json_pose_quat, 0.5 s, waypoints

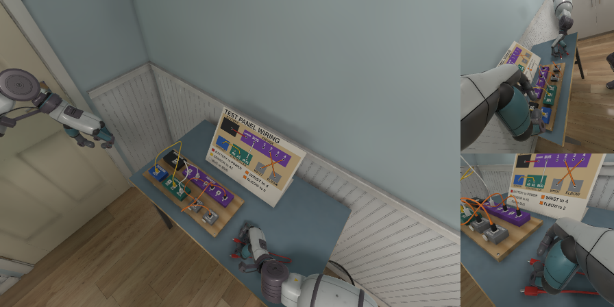R 478 -143 16, 10 53 -84, 99 -14 4, 7, tips 24 39 133, 27 78 135, 9 54 93. L 603 382 334, 0 0 -100, -17 99 0, 10, tips 24 -37 133, 26 -80 135, 9 -54 93. Base. Camera 233 -125 910, 60 9 -80, 18 -98 3
{"right": {"position": [0.478, -0.143, 0.016], "rotation": [0.172, -0.720, -0.634, -0.224], "gripper": 0.007, "thumb": [0.024, 0.039, 0.133], "index": [0.027, 0.078, 0.135], "middle": [0.009, 0.054, 0.093]}, "left": {"position": [0.603, 0.382, 0.334], "rotation": [0.000, -0.085, 0.996, 0.002], "gripper": 0.010, "thumb": [0.024, -0.037, 0.133], "index": [0.026, -0.080, 0.135], "middle": [0.009, -0.054, 0.093]}, "base": [0.000, 0.000, 0.000]}

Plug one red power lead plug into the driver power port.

{"right": {"position": [0.480, -0.140, 0.008], "rotation": [0.138, -0.780, -0.569, -0.223], "thumb": [0.024, 0.038, 0.133], "middle": [0.009, 0.054, 0.092]}, "left": {"thumb": [0.024, -0.036, 0.133], "index": [0.026, -0.081, 0.135], "middle": [0.009, -0.055, 0.092]}}
